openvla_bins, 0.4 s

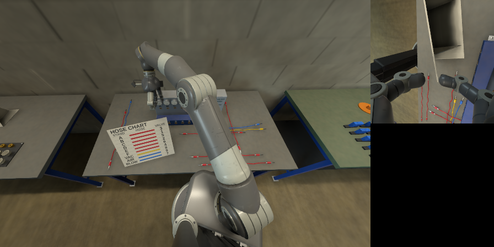R -183 -94 734, 2 88 48, -3 -48 88, 23, tips 0 -24 158, 30 125 157, 0 22 160, -30 125 157. Base. Head 18 56. Camera 1698, 0 -55 -83

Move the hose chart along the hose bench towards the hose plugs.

127 128 127 128 128 128 38 128 128 128 128 128 128 128 128 128 128 128 128 154 130 160 128 128
